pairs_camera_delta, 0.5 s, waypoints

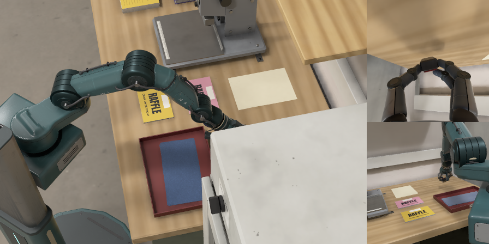R 204 69 1927, 67 48 57, 9 -81 58, 21, tips 0 -17 121, 10 22 123, -10 15 121. Camera 2556, -4 -59 -81

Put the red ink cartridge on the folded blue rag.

position x=-87 y=+12 z=-13 rotation rx=+0.1 ry=+8.1 rz=+11.9 grip=-16 thumb thumb_x=+0 thumb_y=+8 thumb_z=-2 index index_x=+0 index_y=-12 index_z=-3 middle middle_x=+0 middle_y=-2 middle_z=+0
